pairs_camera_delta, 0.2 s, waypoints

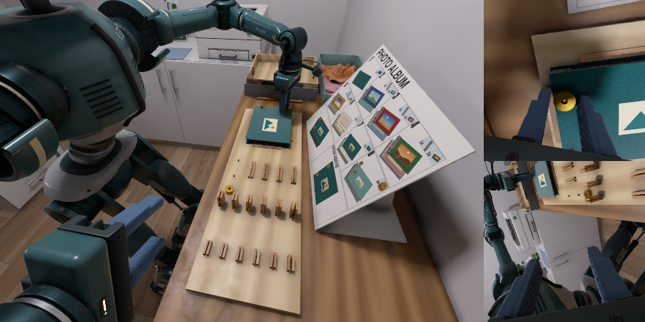R -113 82 277, 18 -29 94, -7 95 31, 51. L 150 -195 772, 2 71 71, -53 61 -60, 30. Base. Camera 1316, -2 -71 -71

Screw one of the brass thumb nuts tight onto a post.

R: position x=+0 y=+0 z=+0 | L: position x=+0 y=+1 z=+0 rotation rx=-0.5 ry=-19.6 rz=-19.9 | base forward=+0 left=+0 turn_left=+0.0
